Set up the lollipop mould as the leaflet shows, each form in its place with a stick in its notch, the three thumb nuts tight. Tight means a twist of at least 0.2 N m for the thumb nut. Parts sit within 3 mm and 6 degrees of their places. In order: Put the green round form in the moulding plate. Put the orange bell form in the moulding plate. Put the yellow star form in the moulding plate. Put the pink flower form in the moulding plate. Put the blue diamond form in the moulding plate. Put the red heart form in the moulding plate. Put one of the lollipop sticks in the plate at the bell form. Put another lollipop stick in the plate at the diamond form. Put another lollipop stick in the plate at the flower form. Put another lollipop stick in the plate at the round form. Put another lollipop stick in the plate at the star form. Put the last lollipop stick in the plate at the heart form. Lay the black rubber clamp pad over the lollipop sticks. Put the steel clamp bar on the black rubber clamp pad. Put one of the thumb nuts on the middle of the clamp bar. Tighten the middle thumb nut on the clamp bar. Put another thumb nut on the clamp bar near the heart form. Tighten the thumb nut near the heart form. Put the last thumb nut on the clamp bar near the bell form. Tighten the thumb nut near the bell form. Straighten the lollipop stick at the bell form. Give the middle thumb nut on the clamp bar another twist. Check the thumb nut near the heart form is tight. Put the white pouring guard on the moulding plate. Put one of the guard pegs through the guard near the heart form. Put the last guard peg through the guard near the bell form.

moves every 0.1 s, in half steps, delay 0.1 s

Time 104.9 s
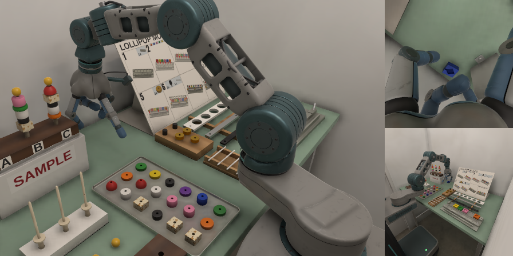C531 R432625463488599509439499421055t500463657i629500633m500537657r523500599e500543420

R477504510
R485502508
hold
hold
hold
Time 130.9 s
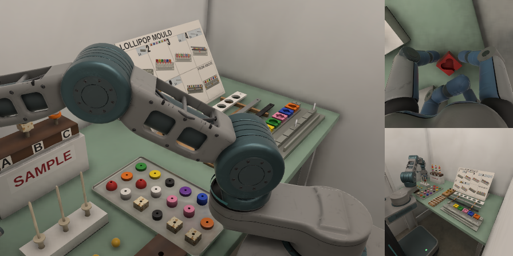C531 R400639363500600500405500532055t500463658i538500658m500537658r523500599e469553366

R500512500
R500508500
R500506500
R500504500
hold
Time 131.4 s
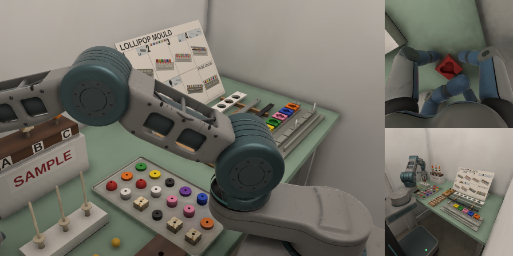C531 R400641363500600500405500532055t500463658i538500658m500537658r523500599e468554366

hold
hold
Rt500509500m500495501
hold
Rm500495501
Rm500493500
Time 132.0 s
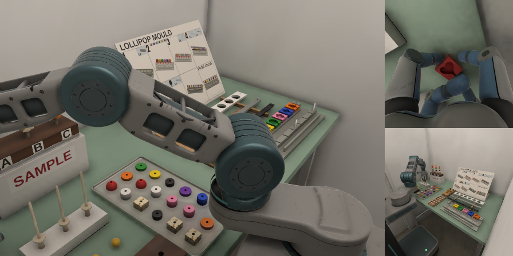C531 R400642363500600500405500532044t500470658i538500658m500533659r523500599e468554366

Rm500492499
Rm500492499
Rm500491498
Rt500501499m500491498
Rm500490497
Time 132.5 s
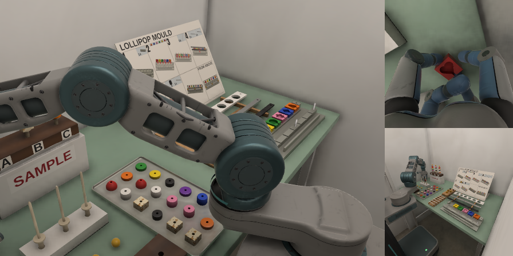C531 R400642363500600500405500532037t500470658i538500658m500525659r523500599e468554366

Rt500504498m500489496
Rt500506497m500488495
Rt500509497
hold
R500494500
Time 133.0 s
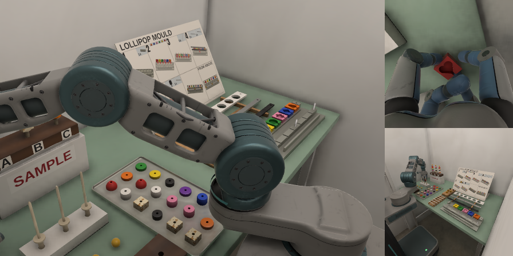C531 R400642363500600500405500532035t500470657i538500658m500524658r523500599e468554366

R501490501
R503484500
R503480500
R501476501
R501474501
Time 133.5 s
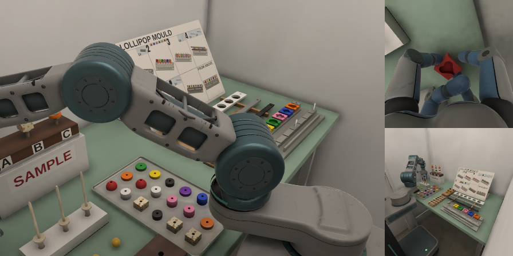C531 R400637363500600500405500532035t500470657i538500658m500524659r523500599e470552366

R501476501
R500482500
hold
hold
hold
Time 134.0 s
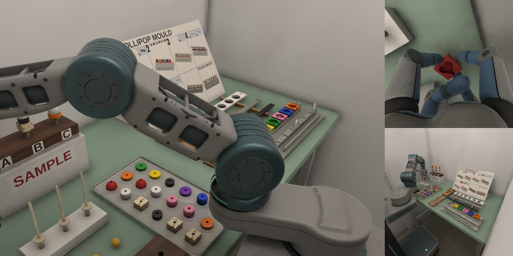C531 R400634363500600500405500532035t500470657i538500658m500524659r523500599e470551366

R503488500
R506474500
R510456502
R514438503500502500500
R522420507500506500500
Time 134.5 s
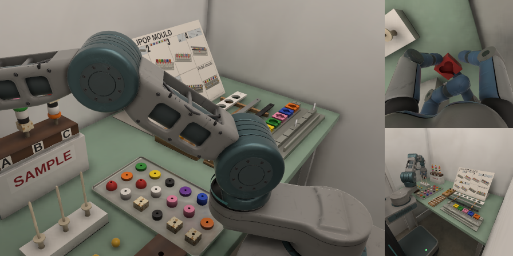C531 R402627364500600500405500532035t500470657i538500658m500524659r523500599e472548366

R534408507499512499500
R546412512499518499500
R559424520500524500500
R572442526500530500500
R585458531500536497500
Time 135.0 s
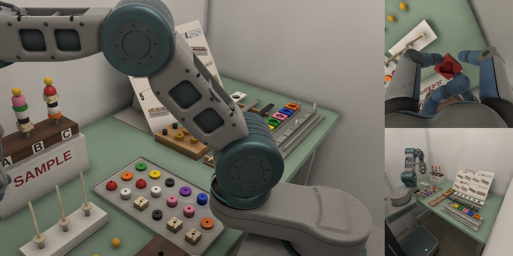C531 R415604368499600500413499549035t500470657i538500658m500524659r523500599e488532370

R588476534500538497500
R585486537500538497500
R582494539499538499500e574470525
R579500542499540499500
R577504543500540497500
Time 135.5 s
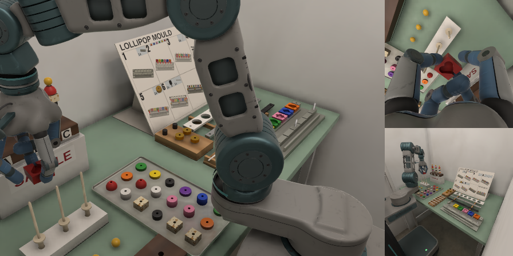C531 R438601378499600500436499577035t500470657i538500658m500524659r523500599e509522375

R579504542500540497500
R579504542500538500500
R576502542500538500500
R572502543500540497500
R567504541500540497500
